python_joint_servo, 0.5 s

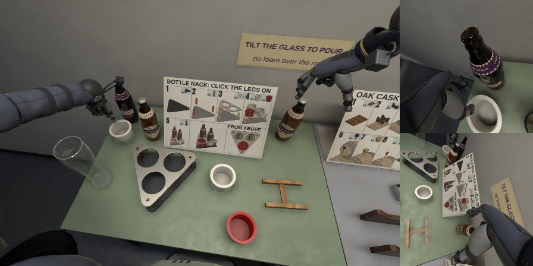R joints 83 55 -71 100 89 -82 -11, 531 -247 1235, -11 -25 -96, 57 78 -27, 96, tips 15 -12 123, 23 106 124, 6 106 125, -10 41 66, -21 39 60. L joints 68 55 -96 70 55 -53 85, 594 463 968, -7 -15 -99, -64 -76 16, 30, tips 15 -25 125, 24 -70 125, 6 -69 125, -10 -41 66, -21 -39 60. Torso joints 897. Base. Head 9 54. Camera 122 11 1598, 57 9 -81, 15 -99 0
right.servo_j([1.454, 0.956, -1.247, 1.741, 1.556, -1.430, -0.193])
right.gripper.move(0.096)
right.move_thumb(0.015, -0.012, 0.123)
right.move_index(0.023, 0.106, 0.124)
right.move_middle(0.006, 0.106, 0.125)
right.move_ring(-0.010, 0.041, 0.066)
right.move_little(-0.021, 0.039, 0.060)
left.servo_j([1.189, 0.961, -1.682, 1.225, 0.958, -0.931, 1.478])
left.gripper.move(0.030)
left.move_thumb(0.015, -0.025, 0.125)
left.move_index(0.024, -0.070, 0.125)
left.move_middle(0.006, -0.069, 0.125)
left.move_ring(-0.010, -0.041, 0.066)
left.move_little(-0.021, -0.039, 0.060)
torso.move(0.897)
base.move(0.000, 0.000, 0.000)
head.move(0.154, 0.950)

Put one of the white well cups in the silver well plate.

right.servo_j([1.454, 0.955, -1.247, 1.740, 1.556, -1.430, -0.193])
right.move_middle(0.006, 0.107, 0.125)
right.move_little(-0.021, 0.039, 0.059)
left.servo_j([1.150, 0.927, -1.680, 1.172, 0.947, -0.893, 1.485])
left.move_thumb(0.015, -0.024, 0.125)
left.move_little(-0.021, -0.039, 0.059)
